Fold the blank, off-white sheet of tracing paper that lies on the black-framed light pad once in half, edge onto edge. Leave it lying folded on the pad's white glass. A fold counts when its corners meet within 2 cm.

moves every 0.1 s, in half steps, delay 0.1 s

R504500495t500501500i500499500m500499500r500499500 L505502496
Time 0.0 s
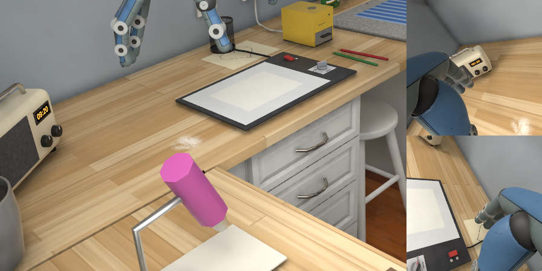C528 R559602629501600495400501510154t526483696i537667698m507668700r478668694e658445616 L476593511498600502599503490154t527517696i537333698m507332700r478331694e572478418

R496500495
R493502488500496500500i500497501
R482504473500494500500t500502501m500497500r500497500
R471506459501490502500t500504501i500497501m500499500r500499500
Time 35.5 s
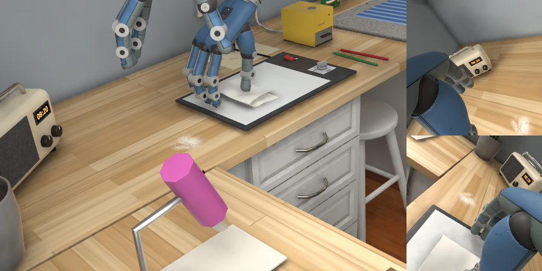C528 R498642570499600494424496436084t527520698i537630700m507630700r478630694e599504638 L476593511498600502599502490154t527517696i537333698m507332700r478331694e572477418

R507496492496500508500t500501500r500497500
R509494496494500509500t500505500i500498500r500494500
R509492496494500512500t500503500i500497500m500497500r500497500
R510494497493500510500t500503500i500498500m500499500r500496500
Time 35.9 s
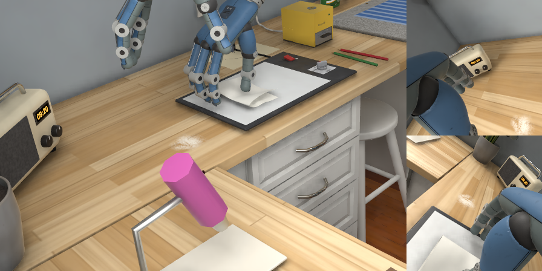C528 R499641570496600492424491436081t527522698i537629700m507629700r478627694e601504639 L476593511498600502599502490154t527517696i537333698m507332700r478331694e572477418

R512496496493500510500t500502500i500497500m500497500r500499500
R512496496493500510500i500499500m500499500r500496500
R515496496493498510500t500506500i500496500m500498500
R516496498491498512500t500499500i500499500r500497500
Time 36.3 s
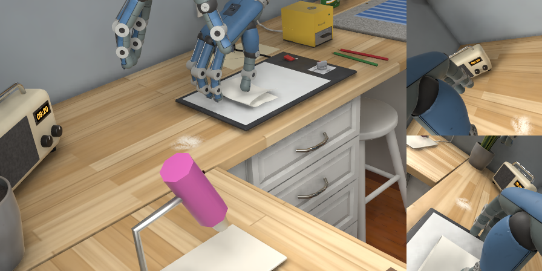C528 R499640571490599487424484437076t527525698i537626700m507627700r478624694e604506643 L476593511498600502599502490154t527517696i537333698m507332700r478331694e572477418

R516498498491498512500t500503500i500497500m500498500r500497500
R517498499493500510500t500502500i500497500m500496500r500496500
R518498497492500509500t500504500i500491500m500491500r500495500
R518498494493500508500t500504500i500495500m500495500r500495500
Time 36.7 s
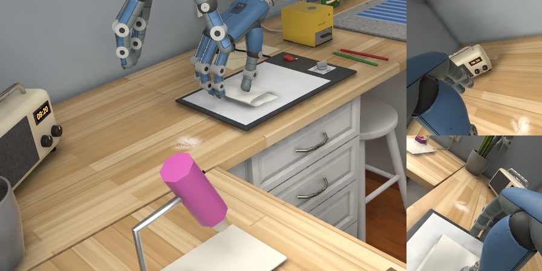C528 R501639573484597482426476438067t527529698i537621700m507622700r478619694e611512651 L476593511498600502599502490154t527517696i537333698m507332700r478331694e572477417

R518500497495500506500t499508500i500492500m500492500r500494500
R516498498496498508500t499509500i500495500r500494500
R516498495493498508500i500495500m500491500r500495500
R518500497494498509500t500504500i500495500m500495500r500495500
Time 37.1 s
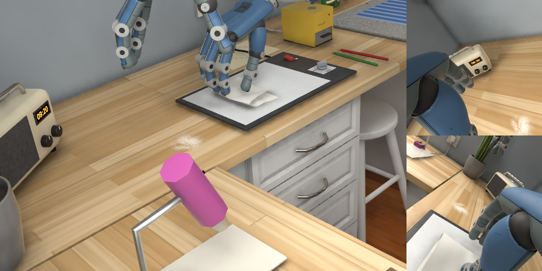C528 R502639574480596480427472438052t526536698i537613700m507614700r478612694e614516654 L476593510498600502599502490154t527517696i537333698m507332700r478331694e572477417

R519500498493500508500t500504500i500495500m500495500r500495500
R520500500494500509500t500504500i500495500m500495500r500495500
R522502499493500508500t500505500i500495500m500495500r500494500
R519500498494500509500t500505500i500495500m500495500
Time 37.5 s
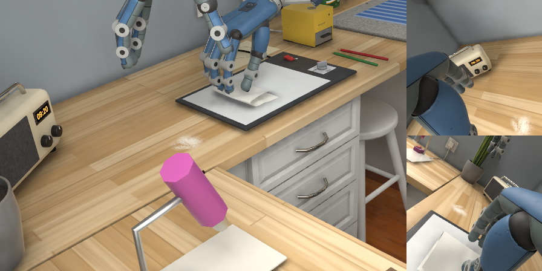C528 R504640575477594476428467439041t526541698i537608700m507607700r478606694e620524660 L476593511498600502599502490154t527517696i537333698m507332700r478331694e572477417

R516500498495500506500t500505500i500495500m500495500r500496500
R515500496t500505500i500495500m500495500
Rt500505500i500496500m500496500r500497500
R509498488503500498500t500502500i500499500m500499500r500495500
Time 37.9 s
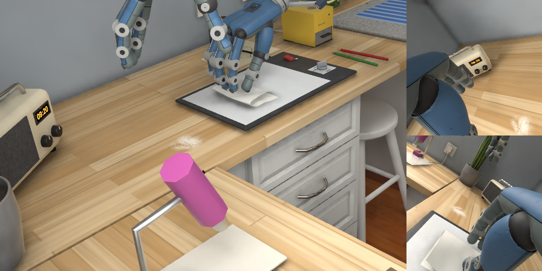C528 R505640576474593473429463440027t527548698i537601700m507601700r478601694e628534665 L476593511498600502599502490154t527517696i537333698m507332700r478331694e572477417

R507498487506500495500t500505498i500497499m500498499r500494500
R503500485508500491500t500502500i500498500m500499500
R502500486512500489500t500506498i500496499m500498499r500497500
R500502487515502486500t501509498i500495499m500497499
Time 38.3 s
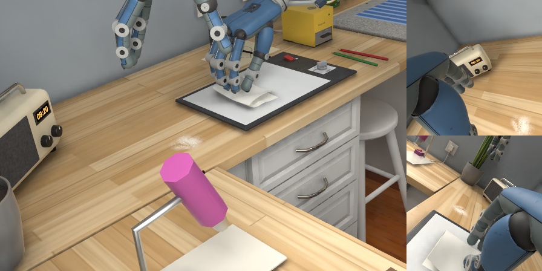C528 R505641576477594475428467439021t527551698i537598699m507599699r478595694e624528663 L476593510498600502599502490154t526517696i537333698m507332700r478331694e572477417

R500500487516500485500t500498500i500501500m500501500r500503500
R500500487518500484500t499496502i500502501m500501501r500505500
R499500488519500483500
R499502488519500483500
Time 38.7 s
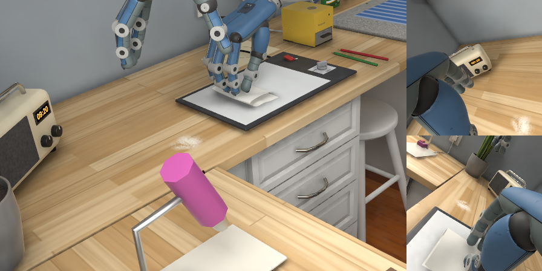C528 R505641575484597481426476437022t526551698i537598700m507599699r478599694e617518657 L476593510498600502599502490154t526517696i537333698m507332700r478331694e572477418

R500502490519500485500
R498502491517500487500
R498502491517500487500
R500502493515500486500
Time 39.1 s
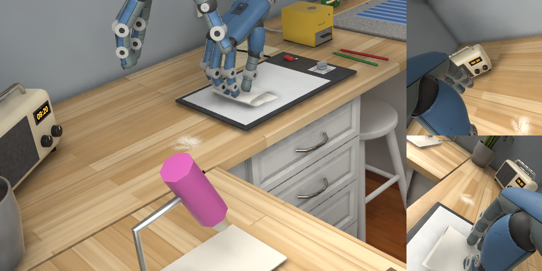C528 R505642575494599490424489436023t526550698i537599700m507599700r478600694e608506646 L476593510498600502599502490154t526517696i537333698m507332700r478331694e572477418

R500502490514500489500
R500502493513500490500
R501502492513500490500
hold
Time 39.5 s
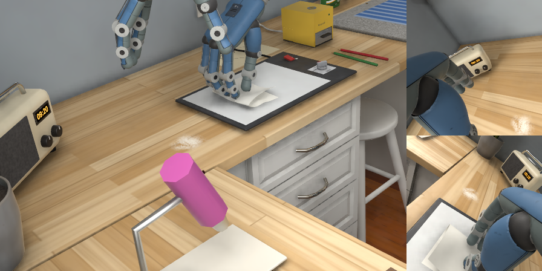C528 R504642575500600496424497435023t526550698i537599700m507599700r478600694e604503642 L476593511498600502599502490154t527517696i537333698m507332700r478331694e572477418

R502500493
hold
hold
hold
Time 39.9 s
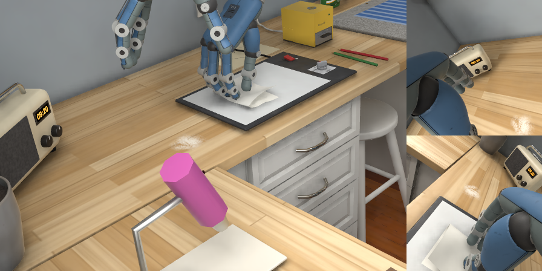C528 R504642575503600498424501436023t526550698i537599700m507599700r478600694e602502639 L476593511498600502599502490154t527517696i537333698m507332700r478331694e572477418

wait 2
R502506493504500499500
R500510493506500495500
R500514493508500494500
R498516491508500494500
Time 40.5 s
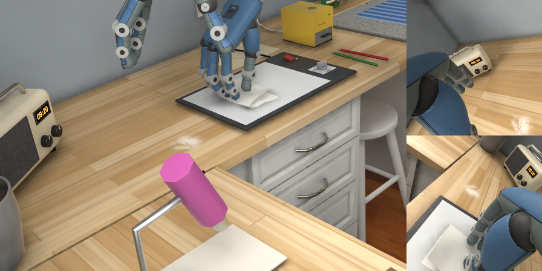C528 R504643575504600500424503436023t526550698i537599700m507599700r478600694e600502637 L476593510498600502599502490154t527517696i537333698m507332700r478331694e572477418

R502516493
hold
Ri500503501
R507512500i500504501
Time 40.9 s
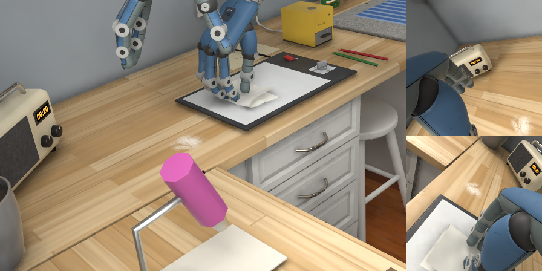C528 R503643574506600501424506436021t526550698i537596699m507598699r478600694e599501636 L476593510498600502599502490154t527517696i537333698m507332700r478331694e572477418

Ri500505501
Ri500506501
Ri500506502
Ri500506502
R507510500i500507503
Rm500501500
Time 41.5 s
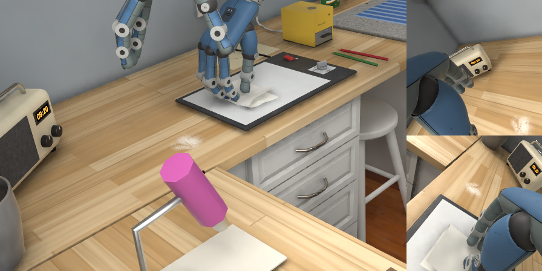C528 R503643575506600501424505436021t526550698i537596699m507598699r478600694e599502636 L476593510498600502599502490154t527517696i537333698m507332700r478331694e572477418

Ri501508502
Ri501508502
Ri501509502
hold
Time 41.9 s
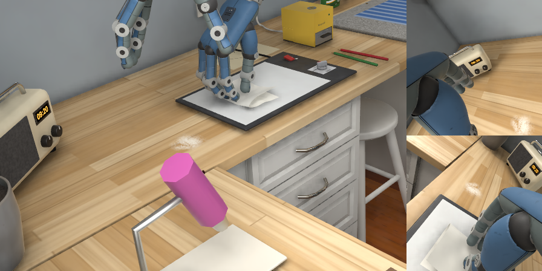C528 R504643575506600501424505436022t526550698i537597699m507599699r478600694e599502636 L476593511498600502599502490154t527517696i537333698m507332700r478331694e572477418

hold
R508508497i500510502
R508504497i500510502
R506498495i500510503
R506490495504502499500
R506484491
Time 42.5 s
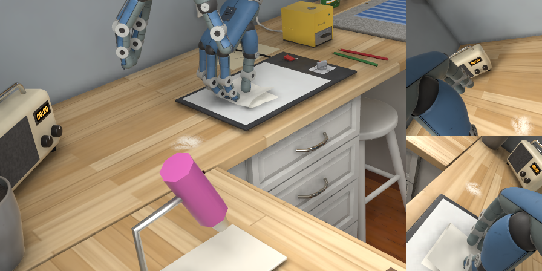C528 R504643575507600502424506436024t526550698i537601701m507599699r478600694e600501636 L476593511498600502599502490154t527517696i537333698m507332700r478331694e572477418

R507480490
R507478487i500498499
R512478486i500493498
R514482482502500499500i500493498
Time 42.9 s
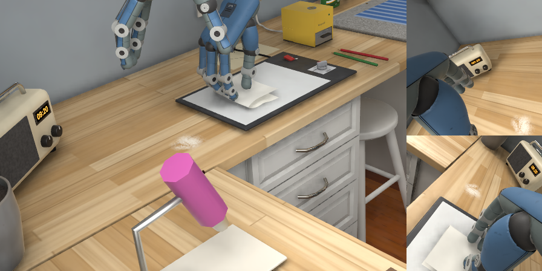C528 R505640574507600502423507436026t526550698i537605701m507599699r478600694e600498634 L476593510498600502599502490154t526517696i537333698m507332700r478331694e572477417

R516486478
R516490475
R518494471
R520498470i500499500
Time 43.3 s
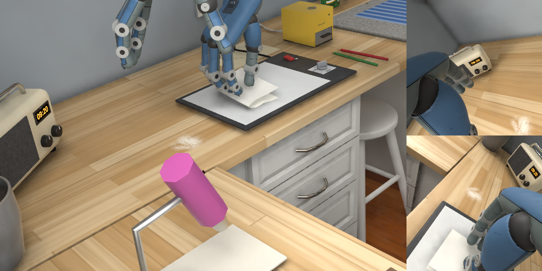C528 R507637571508600502423507437023t526550698i537599700m507599699r478600694e600493631 L476593511498600502599502490154t527517696i537333698m507332700r478331694e572477418

R521500471
R521502471
R519504473
R516504475502498499500
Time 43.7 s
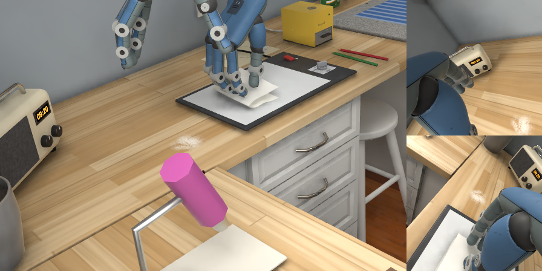C528 R509637568508600502423507437023t526550699i537599700m507599699r478600694e599490628 L476593510498600502599502490154t526517696i537333698m507332700r478331694e572477418

R511502479
R509502486
hold
hold
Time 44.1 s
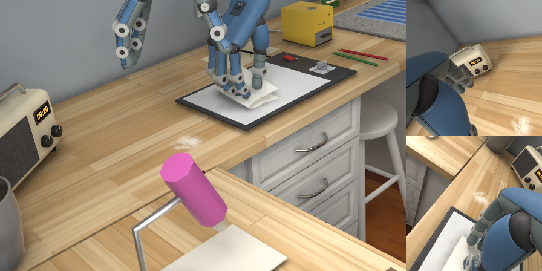C528 R511638566508600503423508436023t526550699i537599700m507599699r478600694e598488625 L476593511498600502599502490154t527517696i537333698m507332700r478331694e572477418

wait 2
R503502490
R503502488501502502500
R502504486500504500500
R502504483500506500500
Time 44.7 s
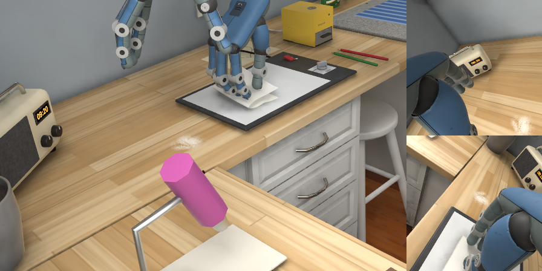C528 R511638566509600503423508436023t526550699i537599700m507599699r478600694e598488625 L476593511498600502599502490154t527517696i537333698m507332700r478331694e572477418

R504508482499506498500
R503510480499508498500
R504514482497508500500
R505516484497508500500
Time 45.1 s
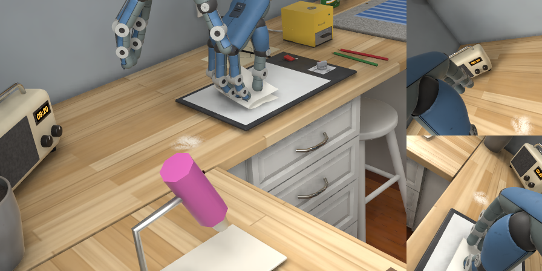C528 R511639564510600501421508439023t526550699i537599700m507599699r478600694e596486621 L476593510498600502599502490154t526517696i537333698m507332700r478331694e572477418

R505518486497508500500
R505518486
R504516489500506500500
R506512491500504500500
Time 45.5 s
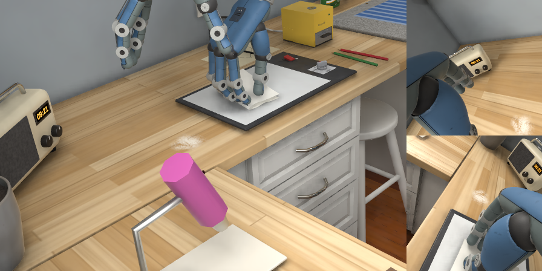C528 R511641563511599499418508443023t526550699i537599700m507599699r478600694e594486617 L476593510498600502599502490154t527517696i537333698m507332700r478331694e572477418

R506508491
hold
hold
hold
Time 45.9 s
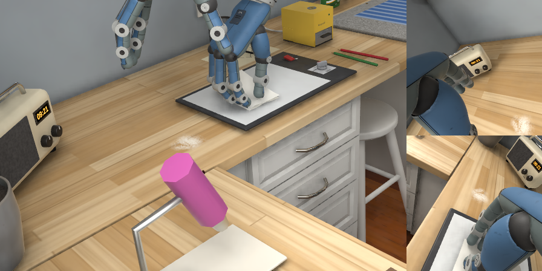C528 R511642563511599498417508445023t526550699i537599700m507599699r478600694e593485615 L476593510498600502599502490154t526517696i537333698m507332700r478331694e572477418

hold
R506504491
R506510491
R507514490
R507520490
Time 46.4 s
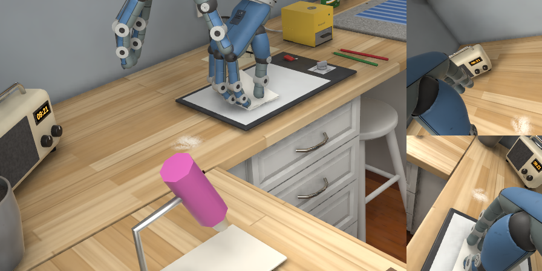C528 R511643563511599498417508445023t526550699i537599700m507599699r478600694e593486615 L476593510498600502599502490154t527517696i537333698m507332700r478331694e572477418

R507522490
R510524490i500501500
R511520492m500501501
R511518492i500504501
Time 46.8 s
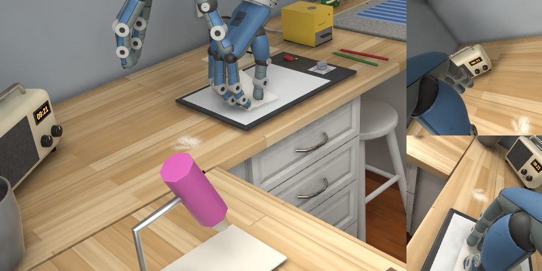C528 R510643563510599497417507445020t526550699i537596699m507597698r478600694e592486614 L476593510498600502599503490154t527517696i537333698m507332700r478331694e572477418

Rm500503502
hold
Ri500506502
Rm500504503
R511516492i500507502
Rm500505503
R510516493i500507502
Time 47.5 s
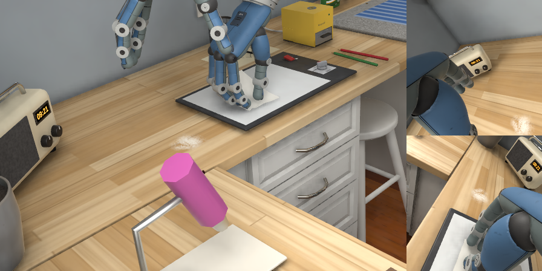C528 R511643563509600498417507445021t526550699i537597699m507598699r478600694e592485613 L476593510498600502599502490154t527517696i537333698m507332700r478331694e572477418

Ri500507502
Ri500508502m500505503
hold
Ri500508502m500505503
hold
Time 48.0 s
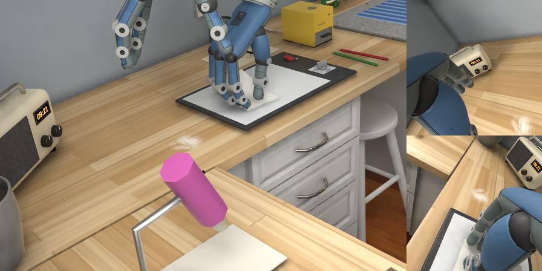C528 R511643563510600498417507445022t526550699i537598700m507598699r478600694e592485614 L476593510498600502599502490154t527517696i537333698m507332700r478331694e572477418

Ri500508502m499506503
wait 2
R508516491i500508502
R507512492
R508506494
R506500495i501508502m500506503
R503492500
R498484504
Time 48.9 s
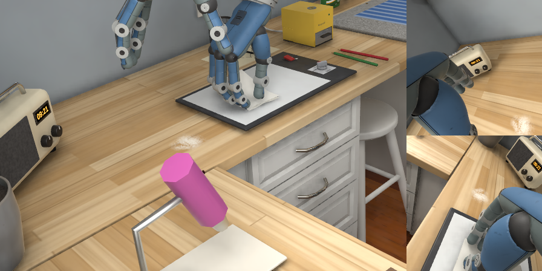C528 R511643563510599498417507445025t526550698i537603701m507600701r478600694e593485614 L476593511498600502599502490154t527517696i537333698m507332700r478331694e572477418

R493478510i500501500
R491474514i500495499m500499499
R487474523i499493499m500496498
R482476529501502502500i500494499m500495498
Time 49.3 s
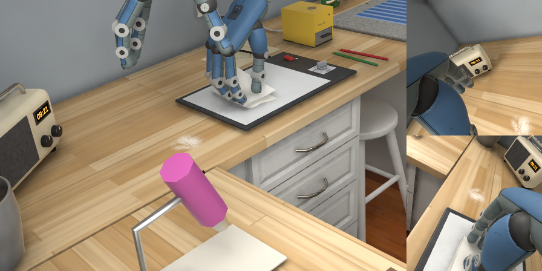C528 R510639566511599498417508445027t526550698i537603701m507603702r478600694e595486620 L476593511498600502599502490154t527517696i537333698m507332700r478331694e572477418

R478478534i500497499
R476484538m500498499
R475488539500500500500
R474494542
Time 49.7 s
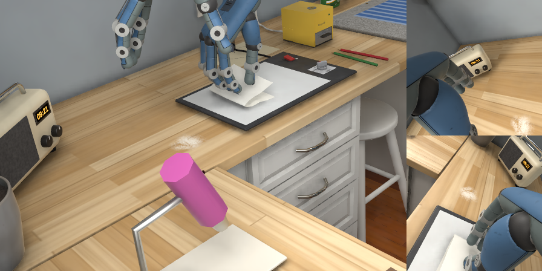C528 R506636572511599499417508445023t526550699i537599700m507599700r478600694e599490628 L476593511498600502599503490154t527517696i537333698m507332700r478331694e572477418

R476500541
R478504540e478600537
R481510535e472594526
R485512529e471586517
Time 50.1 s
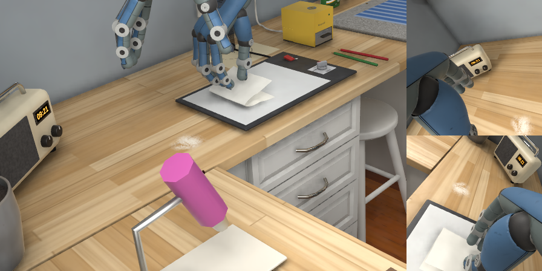C528 R501636580512599498417509445023t526550699i537599700m507599700r478600694e602499638 L476593511498600502599503490154t527517696i537333698m507332700r478331694e572477418

R487516523e465580507
R492516516e463574501
R494518509e461568495
R499516506e461564492
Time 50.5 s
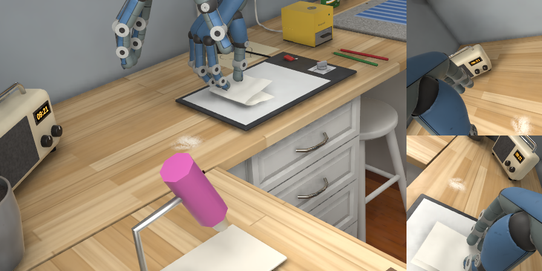C528 R499639583512599498417509445023t526550699i537599700m507599700r478600694e602503640 L476593510498600502599503490154t527517696i537333698m507332700r478331694e572477417

R500512500e462558489
R502508499e462558489
Re463552488
hold
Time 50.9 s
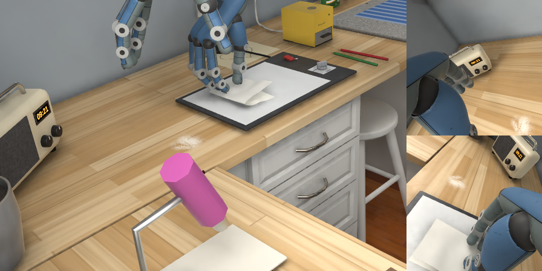C528 R499641584511599498417508445023t526550699i537599700m507599700r478600694e602504640 L476593510498600502599502490154t527517696i537333698m507332700r478331694e572477417

hold
R503500498
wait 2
R503498498
R503494498
R500490497503498500500
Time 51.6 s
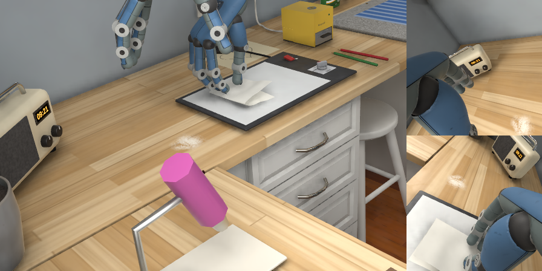C528 R499641584511599498417508445023t526550699i537599700m507599700r478600694e602504640 L476593510498600502599502490154t527517696i537333698m507332700r478331694e572477418

R497488500
R493490500503496500500
R490492500503496500500
R487496500503496500500
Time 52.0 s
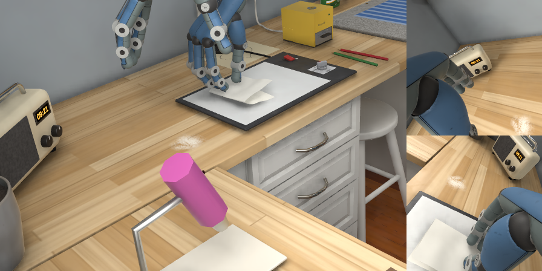C528 R498639584511599499418509444023t526550699i537599700m507599700r478600694e602504640 L476593510498600502599502490154t527517696i537333698m507332700r478331694e572477418

R486500501503496500500
R488506501503496500500
R491510502503496500500
R497512500
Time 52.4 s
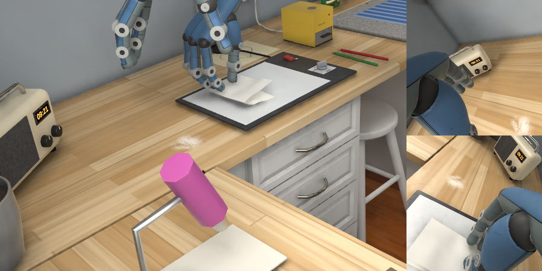C528 R495639585512599500419510442023t526550699i537599700m507599700r478600694e601507640 L476593510498600502599502490154t527517696i537333698m507332700r478331694e572477418

R500510500
R499504498
hold
R502500499
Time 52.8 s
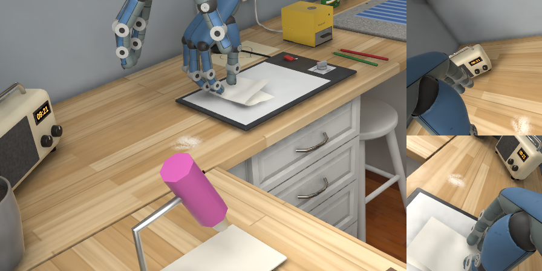C528 R495641585512599500420510442023t526550699i537599700m507599700r478600694e600508640 L476593511498600502599502490154t527517696i537333698m507332700r478331694e572477418

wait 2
R503502498
R503508498
R503512498
R503516498
R504518499
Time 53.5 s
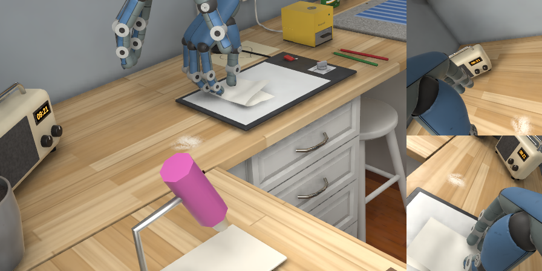C528 R495642585512599500419510442023t526550699i537599700m507599700r478600694e599509640 L476593510498600502599502490154t527517696i537333698m507332700r478331694e572477417

R504520499
R506522501
Ri500503501m500502501
hold
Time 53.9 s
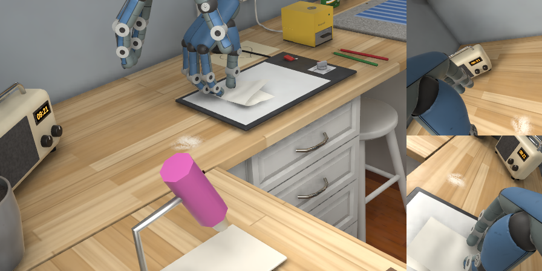C528 R494643584511599499419509442020t526550699i537596699m507597699r478600694e599510640 L476593510498600502599503490154t527517696i537333698m507332700r478331694e572477418

R510520503i499505502m500504502
Ri499506502m500505502
Ri499507502
Rm500506502
